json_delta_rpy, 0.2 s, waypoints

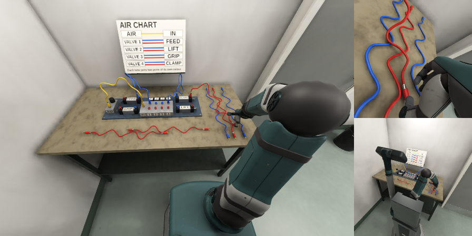R 500 -210 875, -11 -4 -99, 93 -35 -9, 17, tips 17 24 106, 17 70 108, 6 43 74. Base. Head 0 49. Camera 18 172 1473, 66 0 -75, -1 -100 0

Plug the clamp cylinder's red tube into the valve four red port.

{"arm": {"position": {"x": -2.0, "y": -6.0, "z": -26.0}, "rotation": {"roll": -1.0, "pitch": 0.8, "yaw": 1.0}, "grip": 0.19, "thumb": {"thumb_x": 0.1, "thumb_y": -0.5, "thumb_z": 0.0}, "index": {"index_x": -0.5, "index_y": 0.4, "index_z": -0.1}, "middle": {"middle_x": 0.0, "middle_y": 0.4, "middle_z": 0.0}}, "base": {"forward": 0.0, "left": 0.0, "turn_left": 0.1}, "head": {"pan": -0.1, "tilt": 0.0}}
